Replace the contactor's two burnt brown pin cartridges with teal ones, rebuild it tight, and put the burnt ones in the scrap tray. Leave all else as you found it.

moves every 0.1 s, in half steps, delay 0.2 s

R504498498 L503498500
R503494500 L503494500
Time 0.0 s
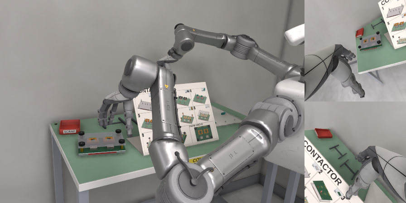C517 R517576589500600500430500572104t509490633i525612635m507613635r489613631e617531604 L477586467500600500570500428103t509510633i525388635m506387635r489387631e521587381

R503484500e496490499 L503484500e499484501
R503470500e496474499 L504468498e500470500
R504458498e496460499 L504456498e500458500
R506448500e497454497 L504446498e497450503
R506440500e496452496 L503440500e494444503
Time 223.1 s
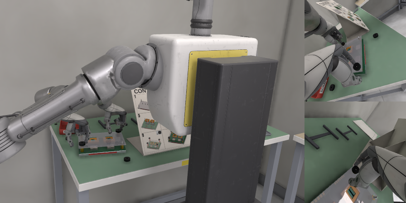C517 R464628560500600501579500561027t514522634i516583635m506547580r489544571e513538570 L430628522500600500421500439027t514478634i515415636m507453580r489457571e403581422

R506500505i500497500
hold
Ri500498500 Li500501500
hold
L501498499
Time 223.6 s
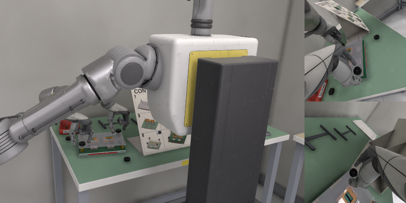C517 R467628562500600500579500561026t514522634i516581635m506547580r489544571e515538572 L432628524500600500421500439025t514478634i516420636m507453580r489457571e404582424

R494498492 L494498492
R485500481 L485500481
R486498468 L486500471
R496498463 L494498465
R497498465 L496498466
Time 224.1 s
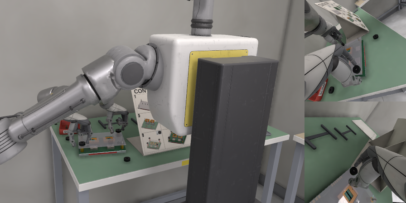C517 R466628560500600500579500561026t514522634i516580635m506547580r489544571e514538571 L431628523500600500420500439025t514478634i516420636m507453580r489457571e404581422

R489500468i501493499e489516482 L490498469i501508499
R479498478i501491499e488522481 L481500479i500509499
R476500491i502491499e489522482 L474500490i500509499
R475500507i502492500e492514485 L475500507
R479500519 L478498518
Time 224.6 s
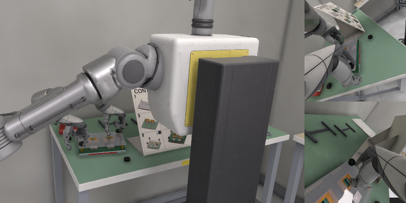C517 R463628552500600500580500561027t514522634i515583635m506547580r489544571e510541566 L428628515500600500420500439025t514478634i517420635m507453580r489457571e404577415

R488498530 L490498526i500499500
R498500531i499502500 L497498530i499496500
R508498532i499504500 L505498532i499493501
R517500529i499507501 L515498531i498490501
R526498522i499509501e511488518 L525498523i498488502e504522525
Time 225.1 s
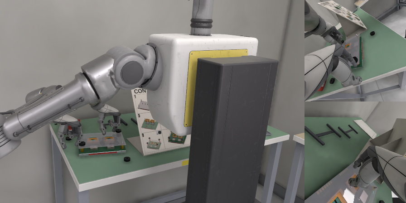C517 R457628556501600500580499561022t514522634i517573635m507547580r489544571e509543565 L423629518500600500420500439021t514478634i517428634m507453580r489457571e402577419

R531498507i498511501 L533498512i498487502
R532496492i498508501 L534498496i499489501
R529496478 L529498483
R519498468 L520500472i501503500
R507498466i500499500 L513500468i501505500
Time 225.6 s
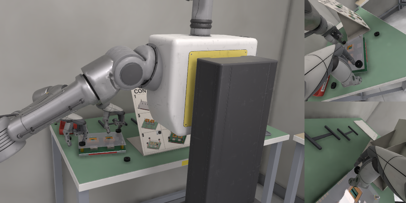C517 R462628561500600500579500561027t514522634i516583636m506547580r489544571e513540570 L427629524500600500421500439027t514478634i515416636m507453580r489457571e403581424

R497498468i500497499 L502500469i501506500
R488498472i501495499e489516482 L493498469i501508499
R481500482i501493499 L484498477i501510499
R477500492i501493500 L478500485i501511499
R475500507i502492500 L473500500i500509499
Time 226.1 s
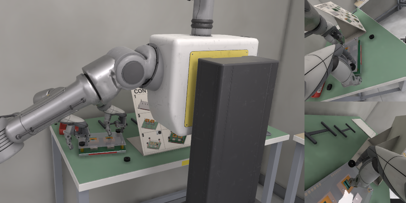C517 R463628553500600500579500561028t514522634i515586635m506547580r489544571e512541568 L430629516500600500420500439028t514478634i516414636m507453580r489457571e404578416

R477500519i502493500 L475498512
R484500532i502495500 L481498523i500498500
R496500537 L491498530i500495501
R510498536i501502500 L501498531i499494501
R519498529i500504500 L512496531i498491501
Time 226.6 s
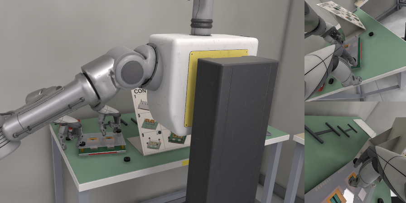C517 R457628555501600500580499560023t514522634i517575635m507547580r489544571e509543564 L423629516500600500420500439022t514478634i517426634m507453580r489457571e403577417

R526498519i499507501 L522498526i498489501
R531498507i498509501 L529498516i499487501
R531498493i498509501e510492512 L534498502i499488501
R530498479i498509501e503494506 L532498489i500493501
R520498467 L525498476i500500501
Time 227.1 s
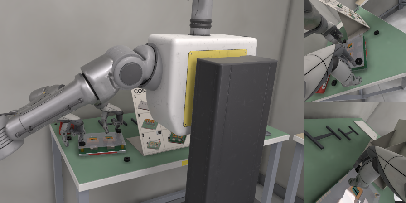C517 R460628561500600500579500561022t514522634i518574635m507547580r489544571e512541569 L424629523500600500421500439023t514478634i516424635m507453580r489457571e402579424

R510498463i498500500 L516498471i501505500
R496498466i499498500 L507500469
R489498471i500494499e489514482 L497500468i501507499
R481498482i501494499e487516479 L488498472i501509499
R477500492i501492499 L479498481i501510499
